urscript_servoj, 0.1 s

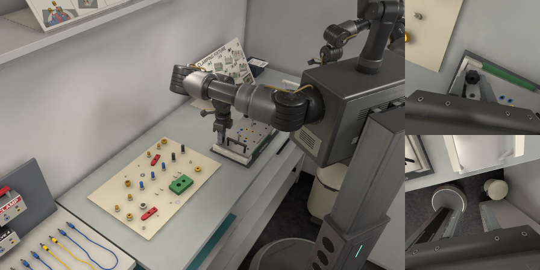R joints 108 37 -117 127 -69 3 -33, 427 -252 201, 0 0 -100, 50 -87 0, 44. L joints 89 35 -117 107 -64 -9 23, 469 255 70, 0 0 -100, 67 -74 0, 31. Torso joints 855. Base. Camera -552 832 1043, 70 -33 -63, -43 -90 0
servoj([1.8919, 0.6471, -2.0359, 2.2129, -1.2087, 0.0492, -0.5784]) # right
rq_move(153) # right
servoj([1.5528, 0.6041, -2.0359, 1.8737, -1.1145, -0.1516, 0.4065]) # left
rq_move(183) # left
set_torso([0.855])
set_base([0.000, 0.000, 0.0000])

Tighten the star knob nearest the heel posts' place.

servoj([1.5816, 0.5916, -2.0865, 1.8760, -1.0751, -0.1370, -0.0993]) # left
rq_move(201) # left
set_base([0.000, 0.000, 0.0003])
